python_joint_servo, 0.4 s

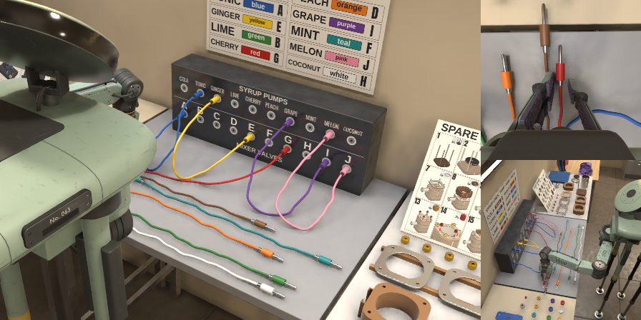R joints -85 102 88 100 -90 -93 -104, 647 338 25, 0 21 -98, 100 -1 0, 25. Torso joints 618. Base. Camera -423 -712 923, 73 43 -52, 53 -85 4
arm.servo_j([-1.486, 1.773, 1.541, 1.750, -1.570, -1.618, -1.823])
arm.gripper.move(0.025)
torso.move(0.618)
base.move(0.000, 0.000, 0.000)

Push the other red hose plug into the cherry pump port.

arm.servo_j([-1.493, 1.782, 1.559, 1.736, -1.566, -1.597, -1.801])
